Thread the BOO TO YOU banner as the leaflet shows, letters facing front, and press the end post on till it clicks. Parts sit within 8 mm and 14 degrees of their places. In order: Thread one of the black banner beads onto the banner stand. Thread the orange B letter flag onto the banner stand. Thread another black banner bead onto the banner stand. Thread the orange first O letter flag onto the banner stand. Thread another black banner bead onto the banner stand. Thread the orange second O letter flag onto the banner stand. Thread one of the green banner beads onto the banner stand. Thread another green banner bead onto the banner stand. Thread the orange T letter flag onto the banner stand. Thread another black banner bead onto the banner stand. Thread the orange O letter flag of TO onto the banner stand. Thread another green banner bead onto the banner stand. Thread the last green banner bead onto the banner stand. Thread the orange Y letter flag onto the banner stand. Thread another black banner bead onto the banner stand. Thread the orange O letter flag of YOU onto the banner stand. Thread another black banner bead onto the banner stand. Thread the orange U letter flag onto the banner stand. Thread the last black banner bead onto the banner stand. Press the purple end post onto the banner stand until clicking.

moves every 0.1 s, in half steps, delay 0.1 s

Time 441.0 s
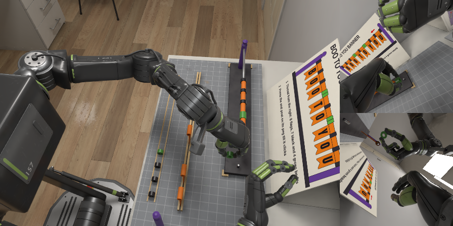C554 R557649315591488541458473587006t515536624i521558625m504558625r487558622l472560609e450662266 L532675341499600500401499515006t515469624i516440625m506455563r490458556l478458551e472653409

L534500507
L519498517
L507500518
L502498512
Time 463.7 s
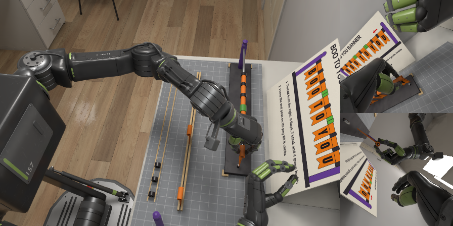C554 R557649315591488541458473587006t515536624i521558625m504558625r487558622l472560609e450662266 L539676344500600500401500515002t515465624i516441625m506455562r490457556l479458550e472647410

L501498520
L501498522
L501498526
L501498528
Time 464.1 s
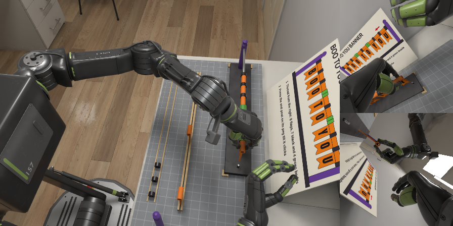C554 R557649315591488541458473587006t515536624i521558625m504558625r487558622l472560609e450662266 L540676349500600500401500515000t516463623i516444625m506455562r490457556l478458550e471647413

L501498524
L501496520e498492512
L499496514
L500498510t500492498
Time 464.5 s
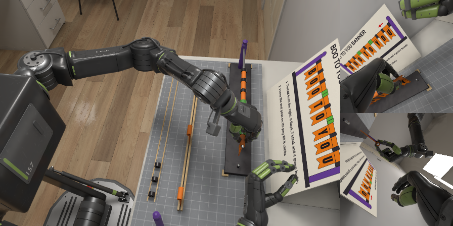C554 R557649315591488541458473587006t515536624i521558625m504558625r487558622l472560609e450662266 L541676354500600500401500515000t516462623i517444624m507455562r490457556l478458550e470647417

L498498508
L498498506
L498498504i501509497
hold
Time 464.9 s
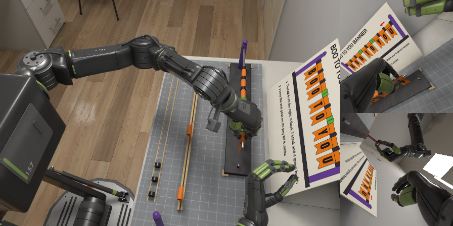C554 R557649315591488541458473587006t515536624i521558625m504558625r487558622l472560609e450662266 L541676356500600500401500515000t516462624i516444624m506455562r490457556l479458550e470647418

L498498500
hold
hold
hold
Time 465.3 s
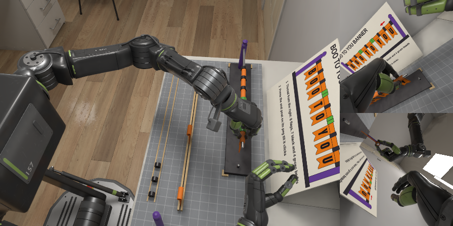C554 R557649315591488541458473587006t515536624i521558625m504558625r487558622l472560609e450662266 L541676356500600500401500515000t516462624i516445624m506455562r490457556l479458550e470647418

hold
Lt500495499i501505499
Lt500499500i500501500
Lt500502500i500498500
Lt500504500i499496500
Lt500510500i499490500m500501502r500501502l500501502
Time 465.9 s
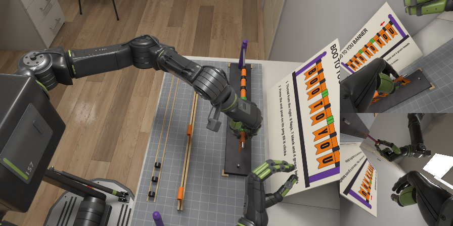C554 R557649315591488541458473587006t515536624i521558625m504558625r487558622l472560609e450662266 L541676356500600500401500515000t515464624i516443625m506455562r490457556l479458550e470647418

Lt500511500i499489500m500501507r500502506l500502504
Lm500501509r500503507l500501505
Lm500501507r500502506l500501505
Lm500500505r500501504l500501505
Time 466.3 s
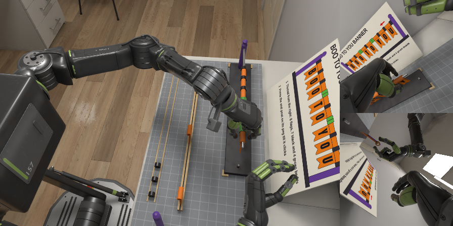C554 R557649315591488541458473587006t515536624i521558625m504558625r487558622l472560609e450662266 L541676356500600500401500515016t515475624i515432625m506457570r490460562l479460555e470647418

Lm500500502r500500503
L498494500i500499500m500499502
L498488500
L496480498m500500501
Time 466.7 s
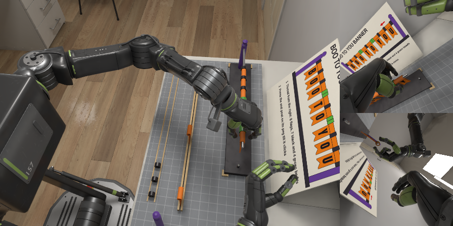C554 R557649315591488541458473587006t515536624i521558625m504558625r487558622l472560609e450662266 L541675356500600500401500515017t515476624i515431625m506456574r490460566l479461559e470647418

L496472498
L492464498
L480460497
L462470495
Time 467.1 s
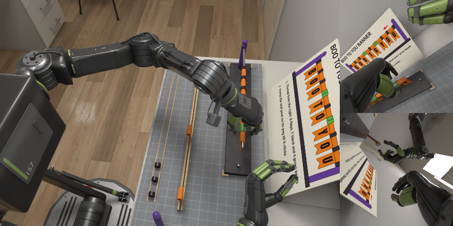C554 R557649315591488541458473587006t515536624i521558625m504558625r487558622l472560609e450662266 L540669356500600500401500515017t515476624i515430625m506457574r490460566l479461559e470644418

L442488492
L426502491
L416508489
L408508489e489508526
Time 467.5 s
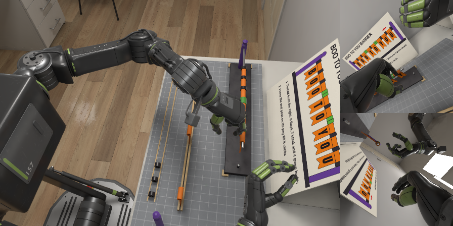C554 R557649315591488541458473587006t515536625i521558625m504558625r487558622l472560609e450662266 L527667355501600500401501515017t515476624i515430625m506457574r490460566l479461559e469645422

L406508488
L404510488
L402512486
L403510484
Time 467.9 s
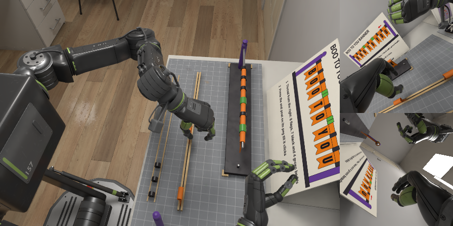C554 R557649315591488541458473587006t515536624i521558625m504558625r487558622l472560609e450662266 L507669352501600500401501515017t515476624i515430625m506457574r490460566l479461559e467647427

L403510484e502500496
L407516484e502478498
L412528487e502468500
L426546491
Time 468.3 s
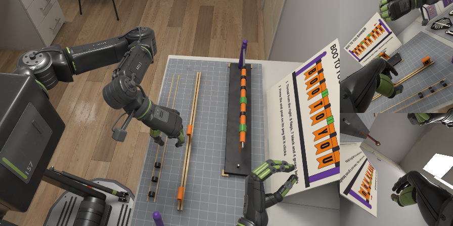C554 R557649315591488541458473587006t515536625i521558625m504558625r487558622l472560609e450662266 L486673349501600500401501515017t515476624i515430625m506457574r490460566l479461559e467646427

L448566494e500526496
L470574495
L486572497
L494562498
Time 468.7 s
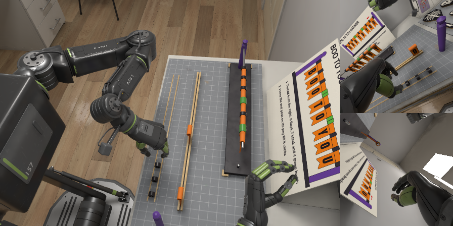C554 R557650315591489541458473587006t515536624i521558625m504558625r487558622l472560609e450662266 L477688348500600500401500515017t515476624i515430625m506457574r490460566l479461559e466649427

L498552500
L498542500
L498534502
L498524502
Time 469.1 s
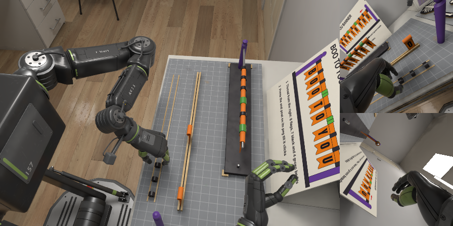C554 R557649315591488541458473587006t515536624i521558625m504558625r487558622l472560609e450662266 L477699348500600500401500515017t515476624i515430625m506457574r490460566l479461559e465656428

L500512500
L500506498
Le502494500
hold
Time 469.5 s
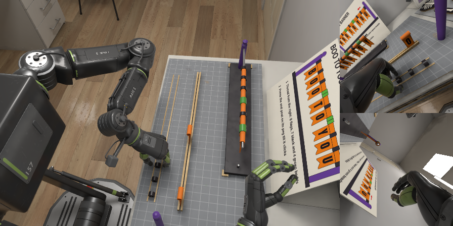C554 R557649315591488541458473587006t515536624i521558625m504558625r487558622l472560609e450662266 L477702349500600500401500515017t515476624i515430625m506457574r490460566l479461559e464659428

L498496500
hold
Lt500496500i500503500
hold
Li500503500
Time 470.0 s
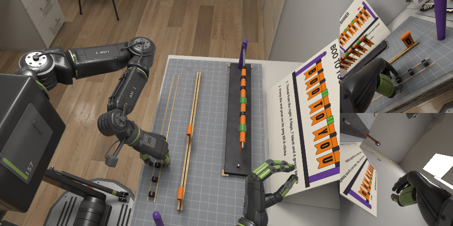C554 R557649315591488541458473587006t515536624i521558625m504558625r487558622l472560609e450662266 L477702349500600500401500515015t515474624i515432625m506457574r490460566l479461559e464658428

Lt500497500i500503500
Li500503500
Lt499497500i500503500
Lt499497500i500504500
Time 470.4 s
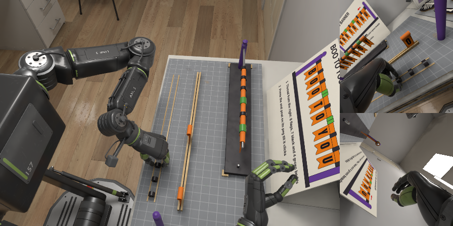C554 R557649315591488541458473587006t515536624i521558625m504558625r487558622l472560609e450662266 L477702349500600500401500515009t515470624i515435625m506457574r490460566l479461559e464658428

Lt500497500
Lt500497500i500504500
Lt500498499i500502499
Lt501494498i501506498m500500498r500500498l500500499
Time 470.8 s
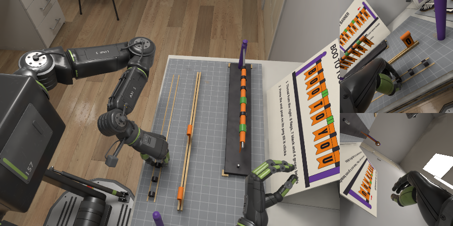C554 R557649315591488541458473587006t515536624i521558625m504558625r487558622l472560609e450662266 L477702349500600500401500515006t515468624i515438626m506457574r490460566l479461559e464658428

Lt501490497i501510497m500500497r500500497l501500497
Lm500500497r500500497
Li502509497m500500497r500500497l501500497
Lt501490497i502510497m500500497r500500497
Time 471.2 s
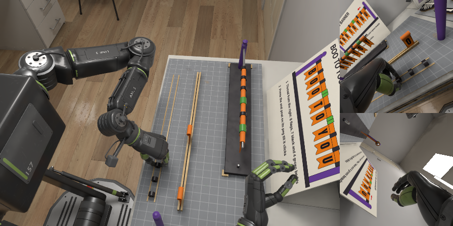C554 R557649315591488541458473587006t515536624i521558625m504558625r487558622l472560609e450662266 L477702349500600500401500515005t515468624i515439625m507456571r490460563l479461556e464658428

Lm500500497l500500498
Li501509497m500500497r500499497l500500498
L498496500
L498494500m500500497r500499497l500499498
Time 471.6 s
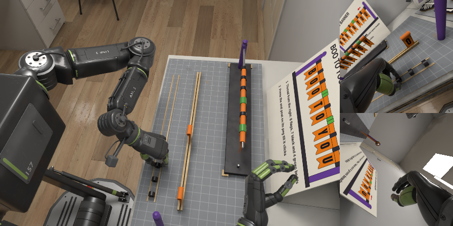C554 R557649315591488541458473587006t515536624i521558625m504558625r487558622l472560609e450662266 L477702349500600500401500515005t515467624i516439625m507456567r490459559l479461554e464658428

L498488500
L496478500m500500497r500499498
L496468498
L498458498m500499498r500499499l500499499
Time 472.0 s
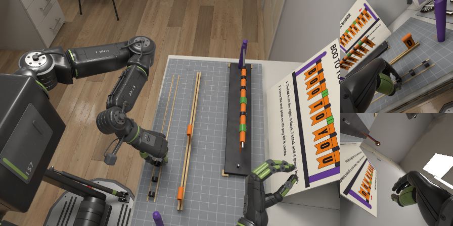C554 R557649315591488541458473587006t515536625i521558625m504558625r487558622l472560609e450662266 L477699349500600500401500515005t515467624i516439625m507456564r490458557l479460552e465657428

L498450498
L498442498
L506436498
L520432497
